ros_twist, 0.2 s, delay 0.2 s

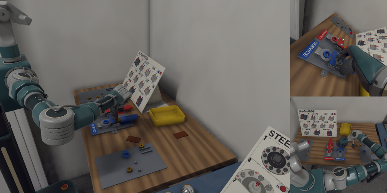R 417 -258 941, 1 5 -100, 25 97 5, 8, tips 16 35 124, 24 59 125, 6 58 125, -10 42 59, -22 41 54. Base. Camera 51 -1087 1530, 49 74 -46, 83 -56 -1

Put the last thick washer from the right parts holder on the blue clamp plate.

twist: {linear: {x: 0.000, y: 0.000, z: 0.000}, angular: {x: 0.00, y: 0.00, z: 0.00}}
gripper: {position: 0.006}
thumb: {thumb_x: -0.006, thumb_y: -0.021, thumb_z: 0.008}
index: {index_x: 0.001, index_y: 0.008, index_z: 0.004}
middle: {middle_x: 0.000, middle_y: 0.000, middle_z: 0.000}
ring: {ring_x: 0.000, ring_y: 0.000, ring_z: 0.000}
little: {little_x: 0.000, little_y: 0.000, little_z: 0.000}
cmd_vel: {linear: {x: 0.000, y: 0.000}, angular: {z: 0.00}}
